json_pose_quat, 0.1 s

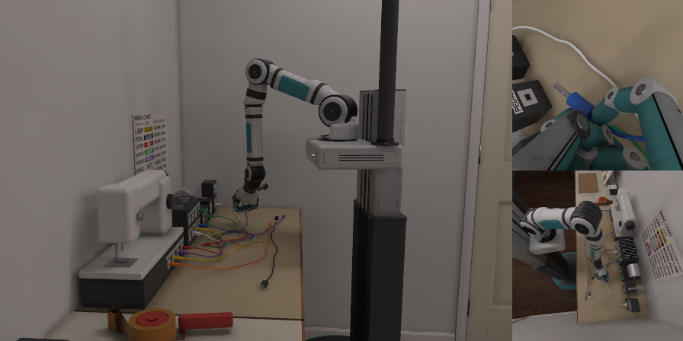R 420 -327 69, 23 -59 -78, 32 80 -51, 23, tips 0 25 113, 7 -4 130, -16 -19 81, -6 7 131, -27 -8 147. Base. Camera 384 1657 561, -1 -99 -15, -100 1 0
{"arm": {"position": [0.420, -0.327, 0.069], "rotation": [0.159, 0.121, 0.935, -0.293], "gripper": 0.023, "thumb": [0.000, 0.025, 0.113], "index": [0.007, -0.004, 0.130], "middle": [-0.016, -0.019, 0.081], "ring": [-0.006, 0.007, 0.131], "little": [-0.027, -0.008, 0.147]}, "base": [0.000, 0.000, 0.000]}

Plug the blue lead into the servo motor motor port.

{"arm": {"position": [0.430, -0.316, 0.068], "rotation": [0.180, 0.043, 0.944, -0.275], "gripper": 0.009, "thumb": [0.000, 0.028, 0.107], "index": [0.001, 0.000, 0.124], "middle": [-0.012, -0.017, 0.093], "ring": [0.000, 0.001, 0.125]}, "base": [0.000, 0.000, -0.001]}
